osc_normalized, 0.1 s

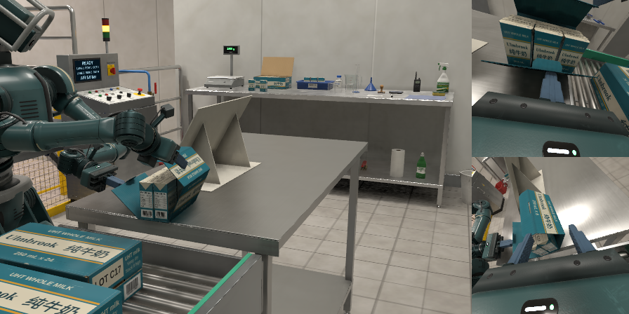R 614 -276 183, 16 84 -51, 94 -29 -19, 71. L 443 -125 57, 93 -24 -28, -25 -97 0, 0. Base. Camera 945 -1456 471, -13 96 -23, 99 14 0

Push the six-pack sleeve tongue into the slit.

[0.047, 0.052, -0.003, -0.006, 0.040, -0.001, -0.29, 0.000, 0.000, 0.000, 0.000, 0.000, 0.000, 0.99, 0.000, 0.000, 0.000]
